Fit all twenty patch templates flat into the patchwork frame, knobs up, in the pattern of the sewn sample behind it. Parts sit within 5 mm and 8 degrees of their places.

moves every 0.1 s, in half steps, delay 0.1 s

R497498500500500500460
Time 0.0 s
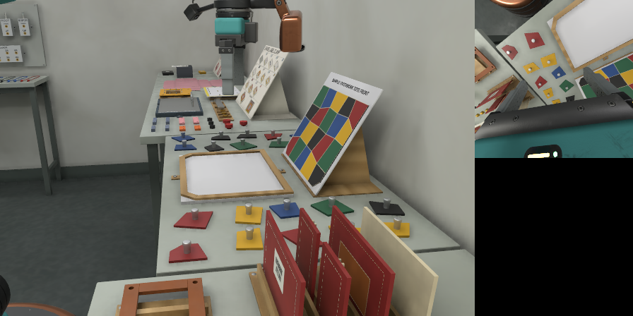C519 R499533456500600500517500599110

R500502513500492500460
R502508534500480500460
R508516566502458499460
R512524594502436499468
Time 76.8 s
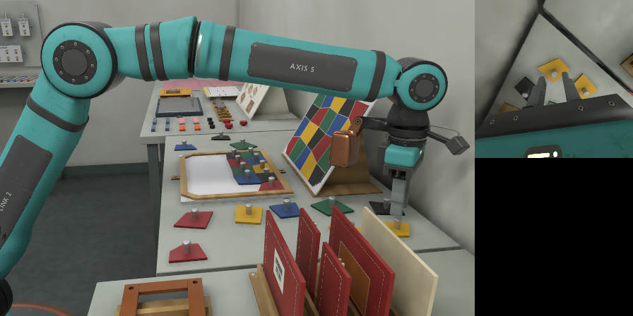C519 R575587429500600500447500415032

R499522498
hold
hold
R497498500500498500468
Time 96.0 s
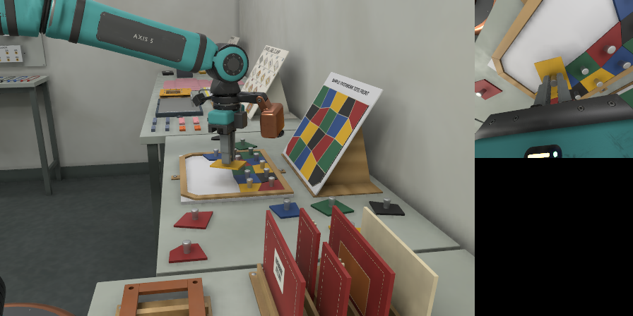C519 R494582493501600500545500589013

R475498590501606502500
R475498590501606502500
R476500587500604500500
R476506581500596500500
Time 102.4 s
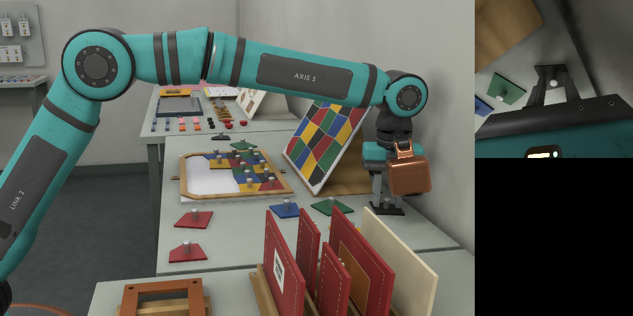C519 R578594452500600500599500483032

hold
hold
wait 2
R493472495
R486446489
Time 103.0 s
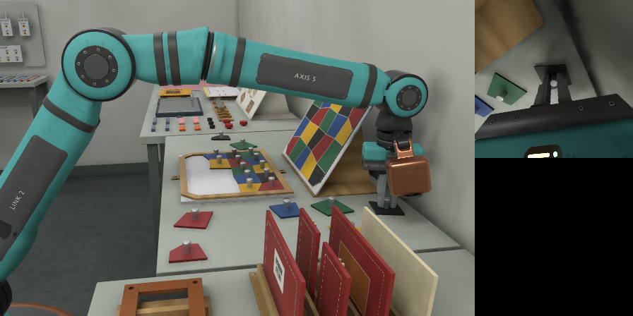C519 R578594452500600500599500483013

R458430470
R424432448
R393452430
R374472425
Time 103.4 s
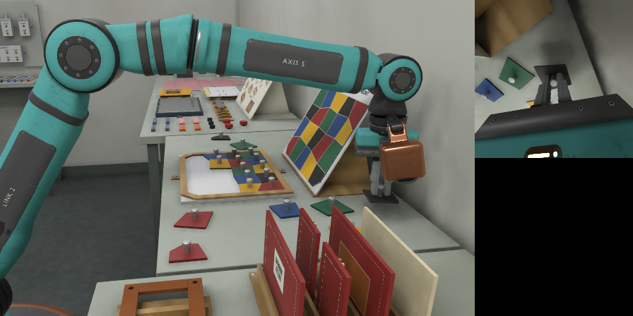C519 R570584447500600500599500483013

R360488439
R354494464498494501500
R366496494498466501500
R384496520498434501500
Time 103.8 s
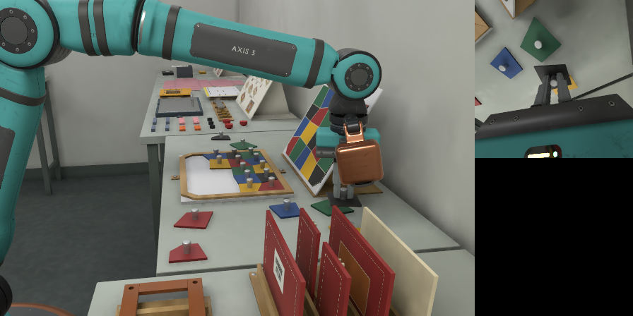C519 R548582438500600500599500485013

R404498540498408501500
R415498554500398500500
R423498563501396502500
R429498571501396502500
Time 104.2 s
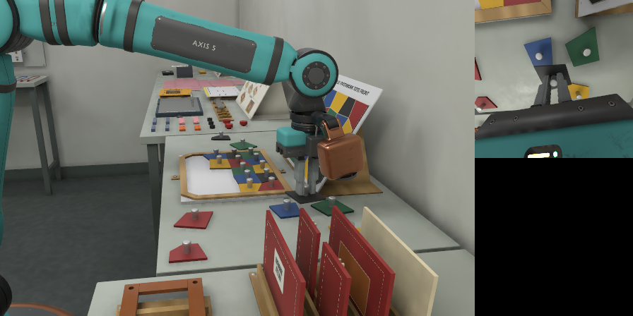C519 R532582444500600499594500534013

R434498574501394502500
R440496578502394499500
R441496579502394499500
R442496581502394499500
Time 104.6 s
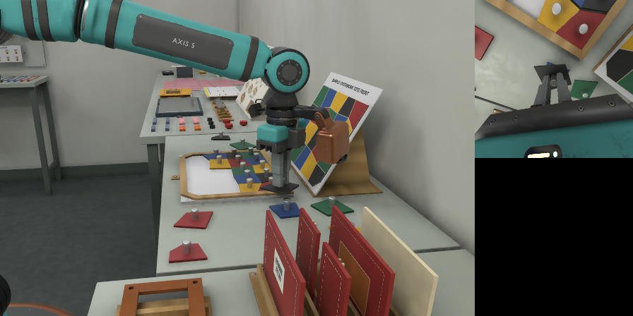C519 R521582456500600499557501582013

R442498581501394502500
R443498582501394502500
R444498580501396502500
R445496581502396499500
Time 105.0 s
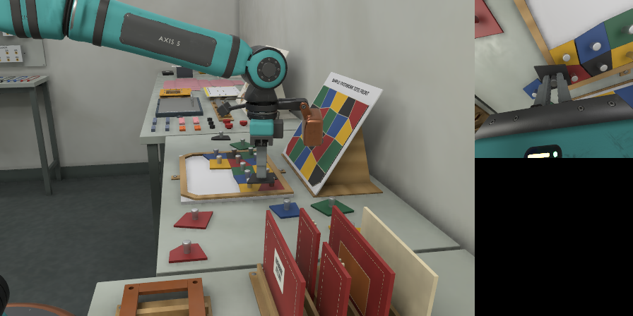C519 R512582470500600499500501600013

R444496580503396500500
R443496582503394500500
R443496582501394502500
R445496581500394500500
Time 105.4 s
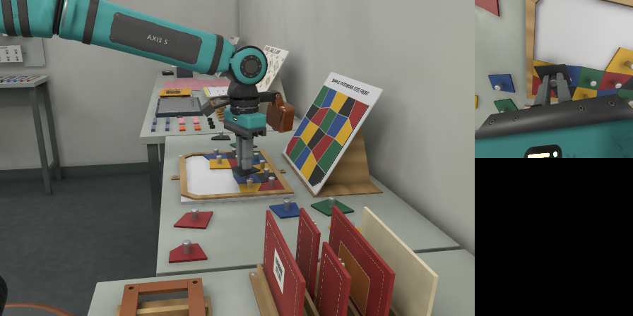C519 R503582484500600499443500582013

R445498581500394500500
R444500580501396502500
R447506574501404502500
R455514565501416502500
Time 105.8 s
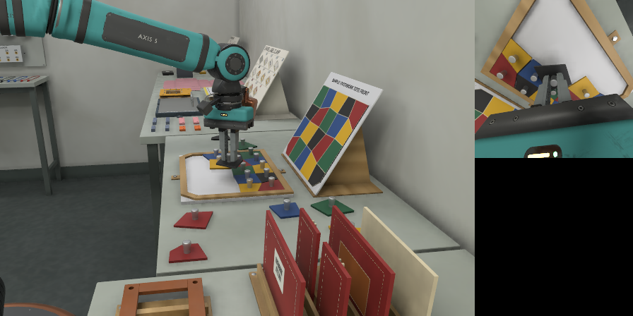C519 R494583497500600499406501534013

R470526542503444500500
R484534521
R494532505
R497522500500498500500
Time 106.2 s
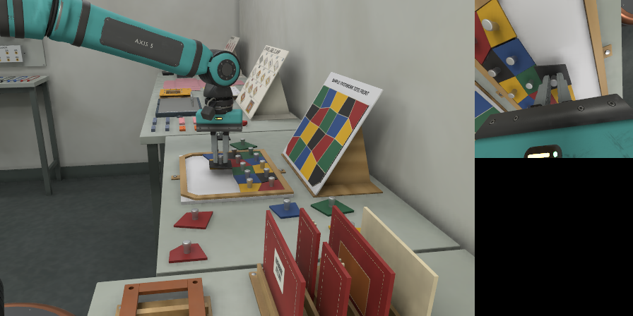C519 R489587504500600500400500504013

R499512498
hold
hold
hold
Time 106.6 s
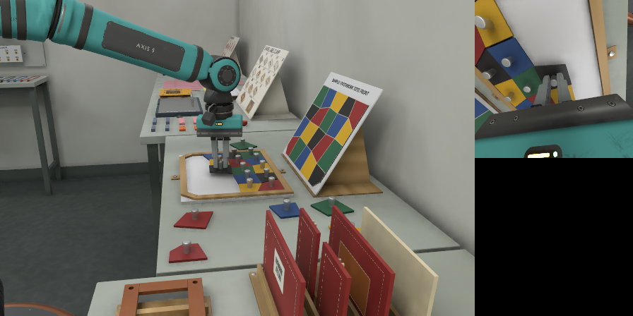C519 R489590504500600499400500503013

R497504500
R497510500502502499500
R500512500
R503506500502500499500
R502502499
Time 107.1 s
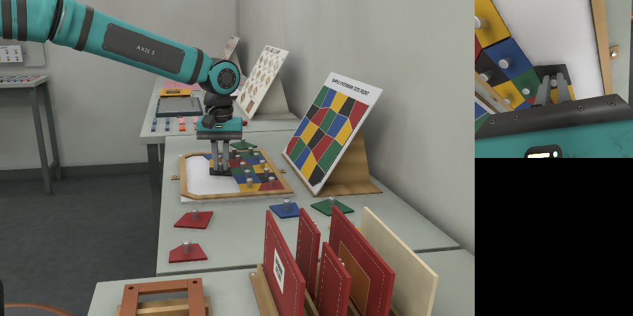C519 R489592505500600500400500504013

R500500500500500500519
R499500498500500500500
hold
hold
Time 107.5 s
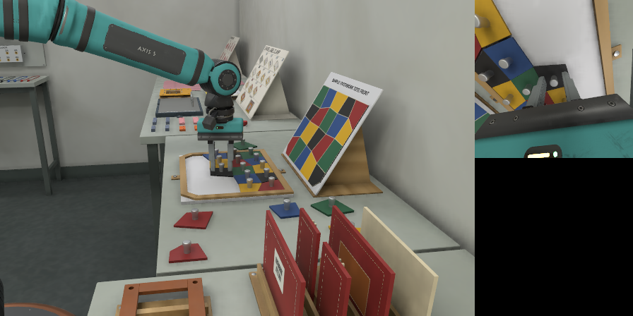C519 R490592505500600500400500504032

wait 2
R497470497
R497446490
R490440454
R482456411
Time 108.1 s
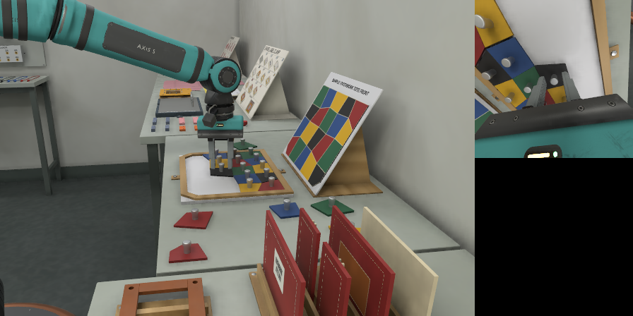C519 R490589504500600500400500504032

R475478378
R474490364
R473496359
R474498358
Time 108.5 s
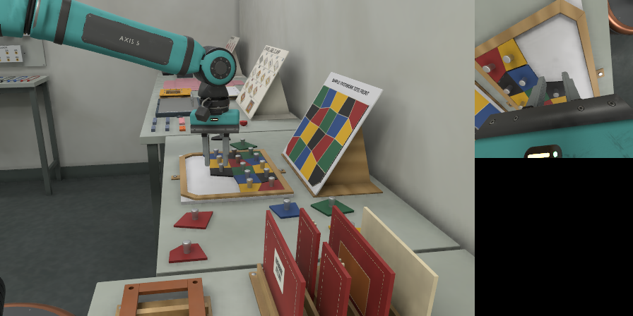C519 R487584488500600501400500504032

R474500358
R473500359
R472500358
R473498362
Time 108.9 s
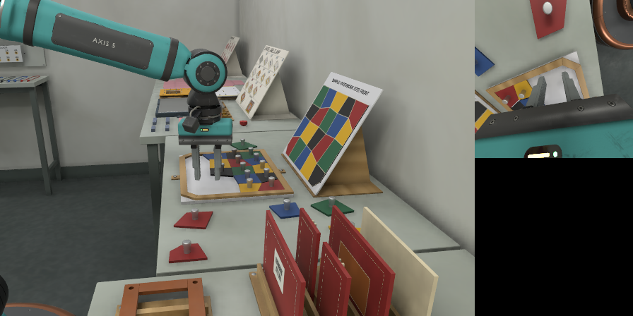C519 R483584465500600501400500504032

R477498380
R482500406
R489500442
hold
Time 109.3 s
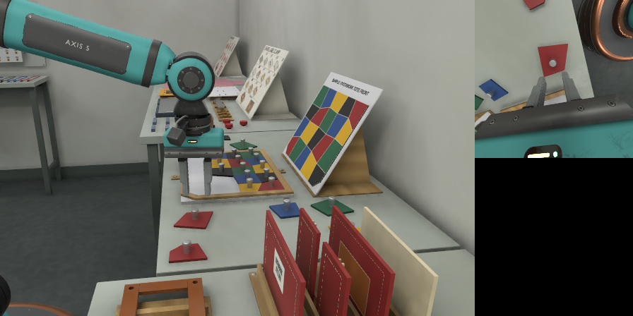C519 R479584445500600501400500504032

R497498490
hold
hold
hold
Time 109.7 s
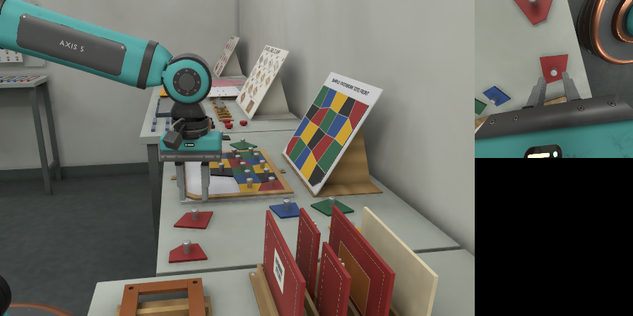C519 R479584441500600500400500504032

R498528501
R498554501
R498562501
R497546500
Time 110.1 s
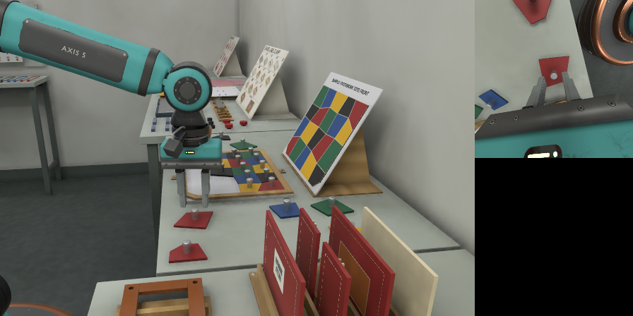C519 R479589441500600500400500504032

R497522500
hold
hold
R499500498500500500468
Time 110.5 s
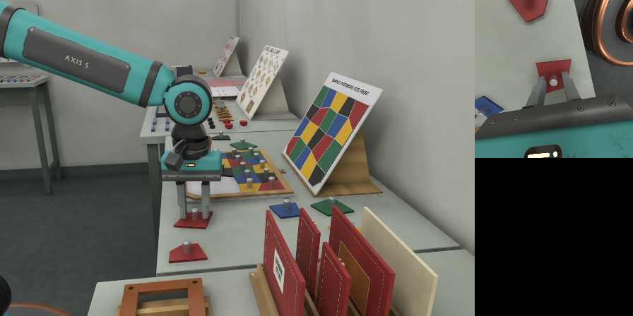C519 R479594441500600500400500504032

hold
hold
hold
R498498501
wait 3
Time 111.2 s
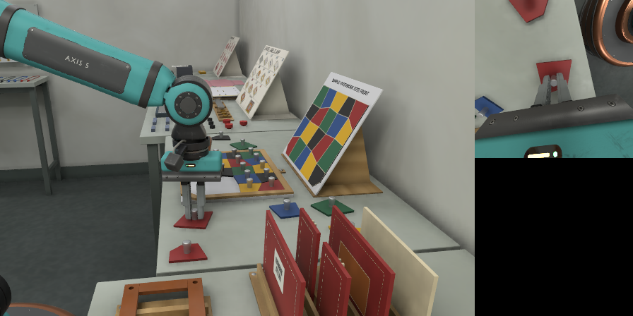C519 R479594441500600500400500504013

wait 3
R499472506500502500500
R503448516500508500500
R510432544500532500500
R517436574500560500500
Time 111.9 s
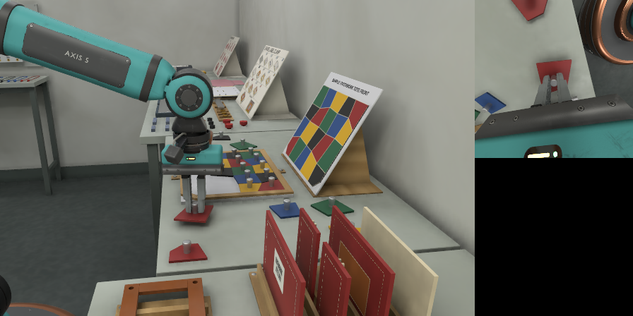C519 R479589442500600500400500506013

R522456603500586500500
R527474618502600499500
R527490625502606499500
R527496628502608499500
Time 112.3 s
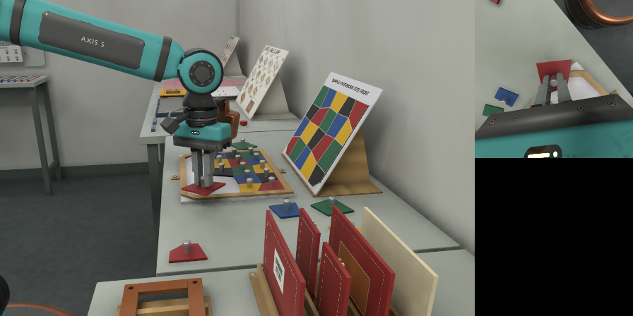C519 R483582459500600499414500552013

R527498628502608499500
R527500625502606499500
R525506616502598499500
R521516599502586499500
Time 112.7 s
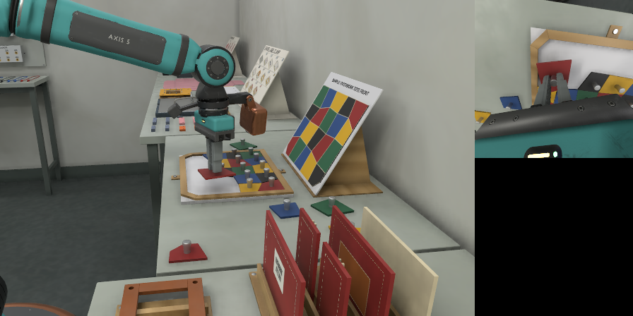C519 R488582479500600499460501592013

R513528567502558499500
R505536532
R500532510
R499524498
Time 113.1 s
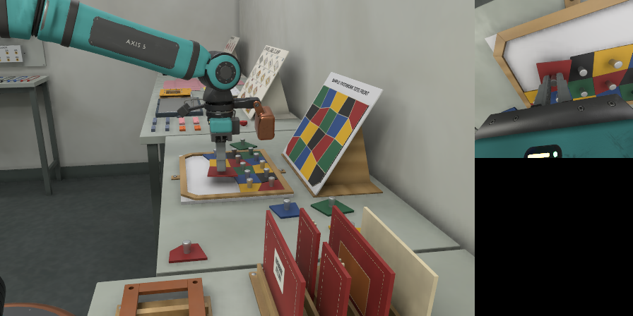C519 R490587490500600499491501600013

R499512498
hold
hold
hold
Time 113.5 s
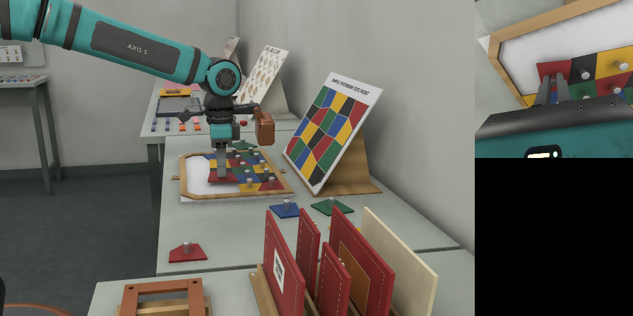C519 R490590490501600500491500600013

hold
hold
R497496497
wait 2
R497502497
R497508497
R500510500
R501506502501502502500
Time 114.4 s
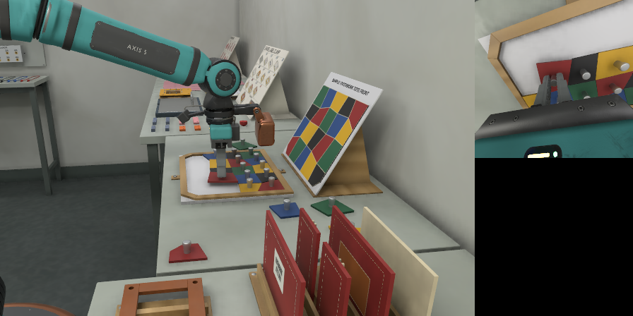C519 R490590490501600500491500600013

R501502502
R500500500500500500519
hold
hold
